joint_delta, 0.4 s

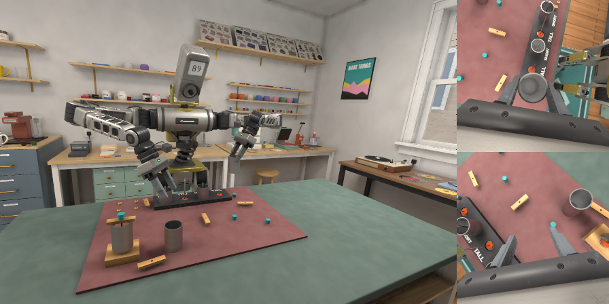R joints 100 49 -108 99 -77 50 -15, 511 -143 969, 24 44 -87, 87 -49 -1, 66. L joints 98 67 -91 122 -67 69 -35, 370 162 1035, 2 -50 -87, -100 -4 0, 51. Torso joints 420. Base. Camera 1206 -222 1269, -90 38 -22, 38 92 6

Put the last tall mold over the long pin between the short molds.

R490362467289457461692507 L496480503493505498496494 B500500500
